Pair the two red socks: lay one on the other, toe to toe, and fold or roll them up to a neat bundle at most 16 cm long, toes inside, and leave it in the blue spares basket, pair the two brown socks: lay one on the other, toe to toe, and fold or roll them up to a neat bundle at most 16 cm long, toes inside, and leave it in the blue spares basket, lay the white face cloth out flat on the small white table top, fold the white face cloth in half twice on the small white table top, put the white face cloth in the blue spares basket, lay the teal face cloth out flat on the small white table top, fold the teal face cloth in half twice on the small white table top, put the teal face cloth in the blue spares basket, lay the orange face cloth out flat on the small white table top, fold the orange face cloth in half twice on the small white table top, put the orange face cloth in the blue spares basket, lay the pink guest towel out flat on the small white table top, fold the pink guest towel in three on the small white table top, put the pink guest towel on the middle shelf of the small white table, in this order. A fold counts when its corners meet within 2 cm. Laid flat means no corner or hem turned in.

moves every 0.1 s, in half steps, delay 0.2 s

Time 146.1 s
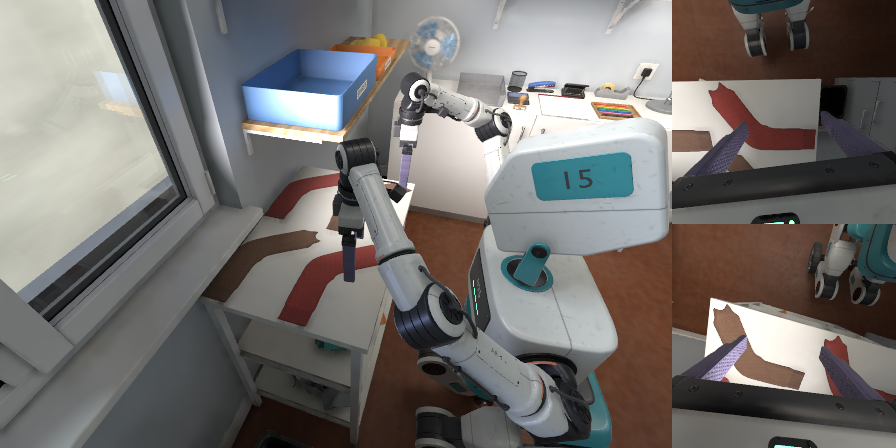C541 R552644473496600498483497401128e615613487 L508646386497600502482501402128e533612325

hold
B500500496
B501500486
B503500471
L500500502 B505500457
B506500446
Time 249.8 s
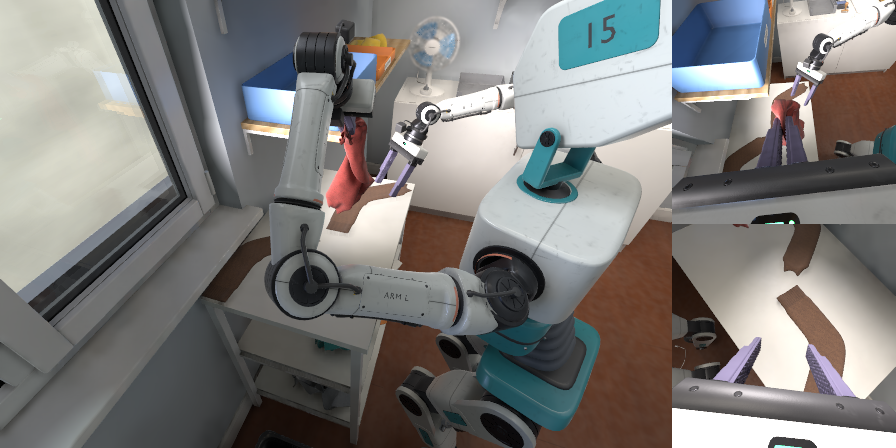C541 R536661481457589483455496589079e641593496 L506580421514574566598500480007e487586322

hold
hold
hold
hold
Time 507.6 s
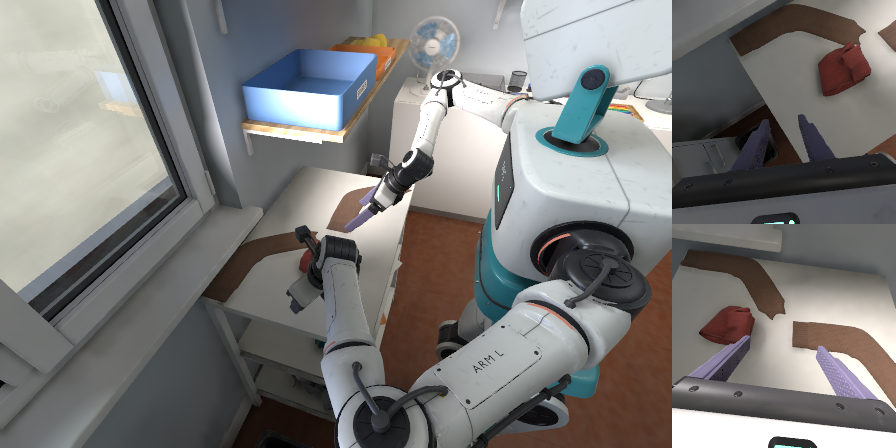C541 R509661445448582526538495592116e575588495 L478664370471592527567500574050e511591275

R440520439505510513504e432532422 L495502449500494500500
R440524443507508513500e442534421 L496500447500492500500
R441526447507508513503e452532422 L496498447500492500500
R452524457505506509500 L498498460500492500500
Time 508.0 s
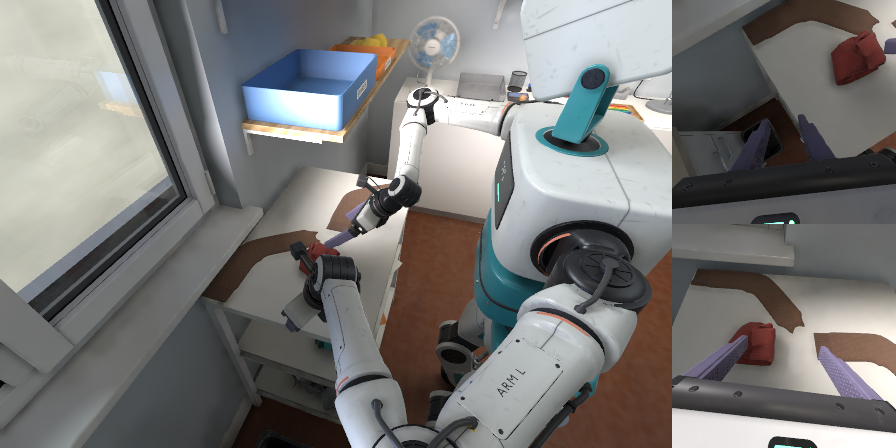C541 R496664432444576534546495588125e557595478 L476665359470592526565500576050e517590266

R467516470503504506500 L499500474
R483508486 L500502486
R494504495500500502500
L500500500
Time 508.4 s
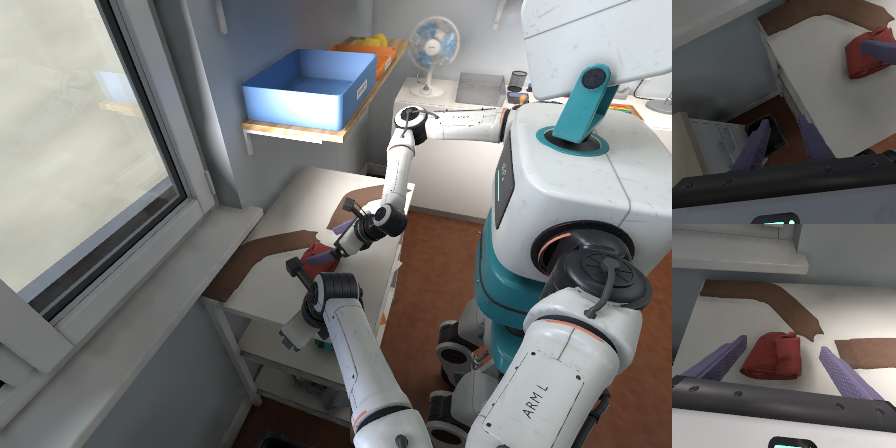C541 R486669422441570540552495585128e549601464 L475664350468592524561500579050e522590260

hold
R500502502
R496512504500504500500
R489524507500506500500
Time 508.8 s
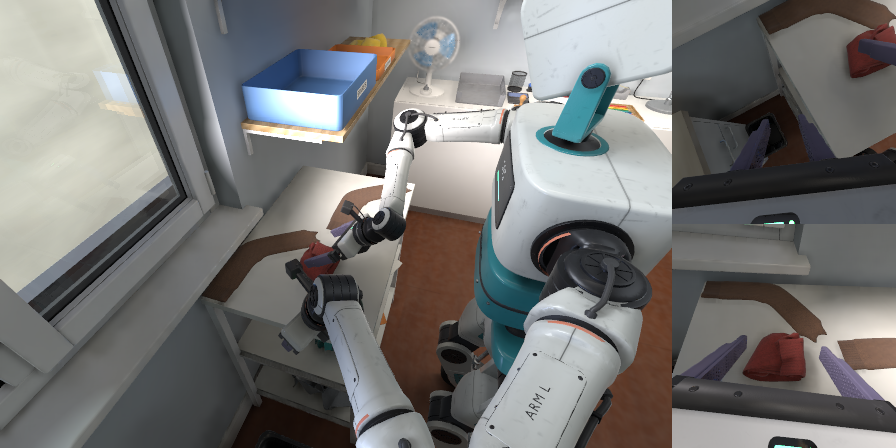C541 R485670421440570540552495585128e549602463 L475665349468592524561500579050e523590260

R483536504500506500500
R481544504500506500500
R483548504
R488548503
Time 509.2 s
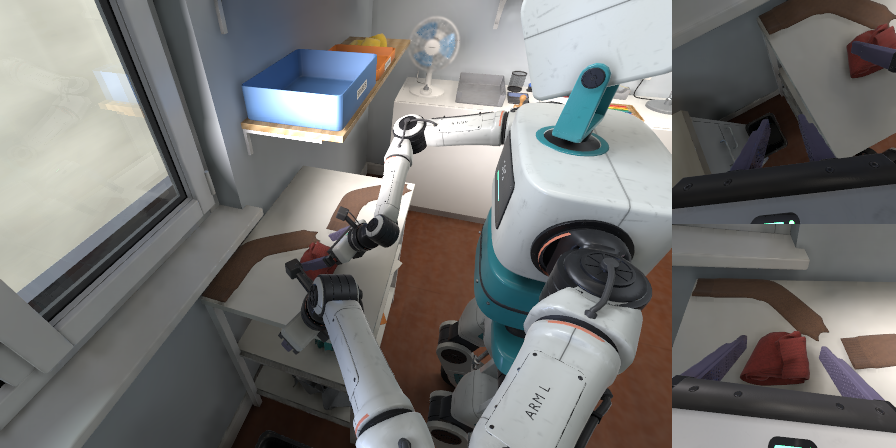C541 R482676422442570543555495583128e548605460 L475664349468592524561500579050e523590260

R494542503
R496530504
R498516502
hold
